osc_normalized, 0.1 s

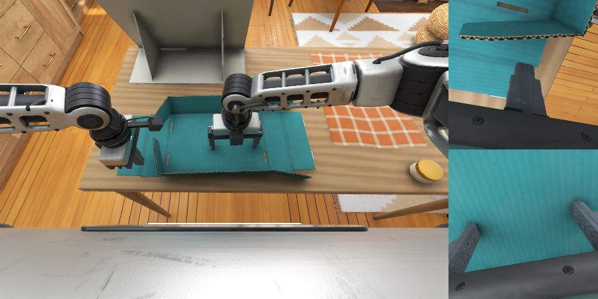R 374 -28 17, -1 0 -100, 4 -100 0, 110. L 308 222 57, -2 0 -100, -100 -3 2, 0. Base. Head 0 63. Camera 104 0 521, 45 0 -89, 0 -100 0

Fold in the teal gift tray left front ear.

[0.023, -0.035, 0.088, -0.002, -0.007, 0.002, -0.73, 0.014, 0.005, 0.093, 0.000, 0.000, 0.000, 1.00, 0.000, 0.000, 0.000, 0.000, 0.000]
